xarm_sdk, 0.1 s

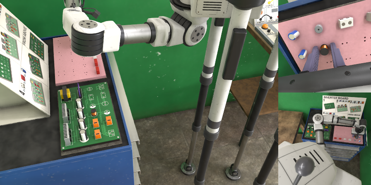R 675 -137 988, 0 0 -100, -32 95 0, 28. Base. Camera 308 914 1732, 8 -71 -70, -100 -10 -2
arm.set_servo_cartesian([675.0, -136.9, 988.0, 179.8, 0.2, -161.2])
arm.set_gripper_position(214)
base.move(0.0, 0.0, 0.0)

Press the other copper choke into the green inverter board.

arm.set_servo_cartesian([674.8, -136.6, 986.4, 180.0, 0.3, -161.2])
base.move(-0.1, 0.1, 0.0)
